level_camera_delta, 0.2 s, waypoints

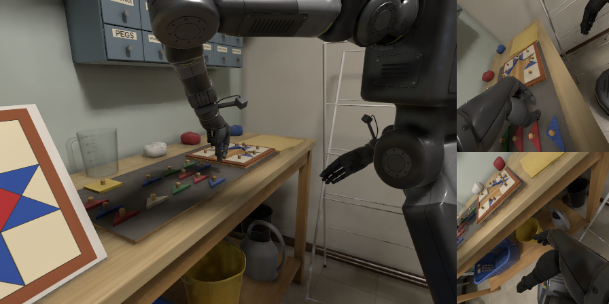R 355 314 862, -71 45 -54, -36 42 83, 96, tips 15 -12 123, 21 106 124, 4 106 125, -13 107 122, -28 104 102. L -22 226 792, 0 100 0, -32 0 -95, 10, tips 15 -29 124, 15 -65 125, 6 -43 74, -9 -40 66, -21 -39 59. Base. Camera 305, 0 26 97, 100 1 0

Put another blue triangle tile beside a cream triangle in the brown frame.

R500500501 L480501461500519500501t500500500i499500500m500500500r500500500l500500500 B500500500
